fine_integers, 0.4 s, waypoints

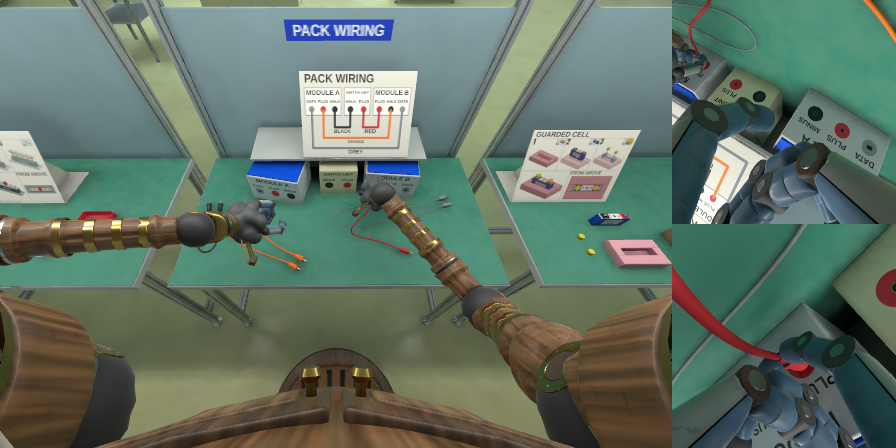R 807 -158 63, 65 -5 -75, 75 -5 66, 0, tips 0 35 115, 11 -3 178, 0 -8 139, -12 -3 178. L 577 202 205, 59 -42 -69, -57 40 -72, 0, tips 0 -35 115, 25 0 179, 0 7 139, -25 0 179. Base. Head 0 56. Camera 105 2 879, 56 0 -83, 0 -100 0
80667,-15804,6321,18605,17307,6467,0,0,3484,11451,1143,-315,17832,0,-804,13893,-1162,-322,17803,57725,20227,20506,-11982,23050,-9855,0,0,-3499,11483,2468,-1,17929,0,743,13947,-2480,-2,17918,0,0,0,10,9784

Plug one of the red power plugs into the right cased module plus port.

80988,-15929,6151,18585,17263,6501,0,0,3460,12160,2426,-262,17844,0,-1564,12716,-2430,-301,17809,57781,20224,20479,-11982,23051,-9853,0,0,-3462,12156,2440,-10,18003,0,1536,12726,-2410,-32,17987,21,-2,1,1,9780
